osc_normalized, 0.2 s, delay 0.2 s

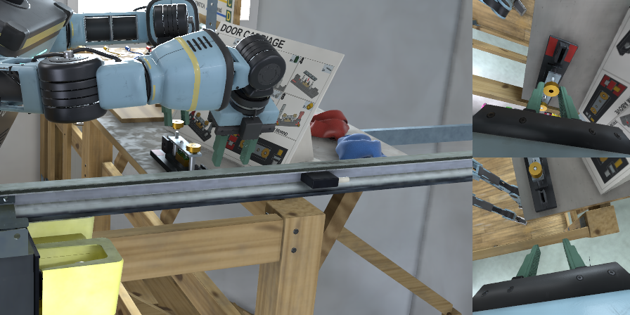R 594 -198 108, -18 33 -93, 88 48 0, 45. L 459 44 100, 15 -22 -96, 83 56 0, 29. Base. Camera 674 -1553 555, -5 95 -31, 99 8 8

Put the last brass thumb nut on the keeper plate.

[0.000, 0.000, 0.000, 0.000, 0.000, 0.000, 0.18, 0.000, 0.001, -0.003, 0.000, 0.000, 0.000, 0.98, 0.000, 0.000, 0.000]
